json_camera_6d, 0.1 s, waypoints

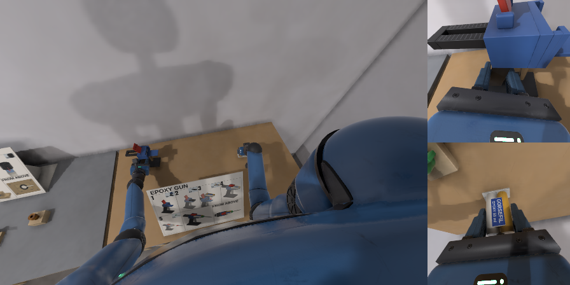R 192 56 997, -5 9 99, -99 9 -6, 52. L -436 105 953, -20 -50 84, 96 8 28, 34. Base. Camera 903, 0 -57 -82
{"right": {"position": [0.192, 0.056, 0.997], "rotation": [0.099, 0.992, -0.084, -0.994, 0.094, -0.062], "gripper": 0.052}, "left": {"position": [-0.436, 0.105, 0.953], "rotation": [0.202, -0.861, -0.468, 0.958, 0.075, 0.275], "gripper": 0.034}, "base": [0.000, 0.000, 0.000]}

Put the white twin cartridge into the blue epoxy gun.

{"right": {"position": [0.192, 0.057, 0.996], "rotation": [0.088, 0.993, -0.080, -0.995, 0.083, -0.062], "gripper": 0.045}, "left": {"position": [-0.436, 0.104, 0.952], "rotation": [0.209, -0.859, -0.467, 0.956, 0.079, 0.282], "gripper": 0.001}, "base": [0.000, 0.000, -0.001]}
